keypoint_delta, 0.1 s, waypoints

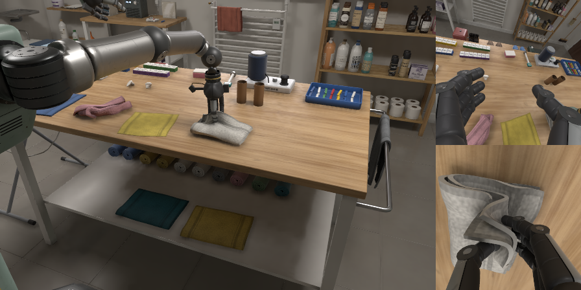R -12 584 1194, 6 100 -6, 10 5 99, 4, tips 0 -12 145, 23 -1 146, 0 10 148, -23 5 147. L -406 221 1388, 49 55 68, 87 -20 -46, 76, tips 0 48 145, 23 -46 147, 0 -46 147, -23 -46 147. Camera 1466, 0 51 86, 100 1 0

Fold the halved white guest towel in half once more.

R499489503505501509504500501t500509496i500498499m500491497r500496498 L500499499496502503503500498t500500500i500500500m500500500r500500500
